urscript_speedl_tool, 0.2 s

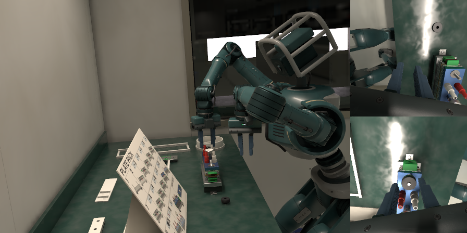R 96 453 1487, 0 100 0, 96 0 29, 38. L 218 429 1282, 0 100 0, -97 0 25, 22. Base. Camera 1365, -2 21 98, 100 8 0

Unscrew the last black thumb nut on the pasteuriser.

speedl(in_tool([-0.003, -0.002, 0.057, 0.00, 0.00, 0.60]), a=5) # right
rq_move(166) # right
speedl(in_tool([0.000, 0.000, 0.000, 0.00, 0.00, 0.00]), a=5) # left
rq_move(205) # left
set_base([0.000, 0.000, 0.00])
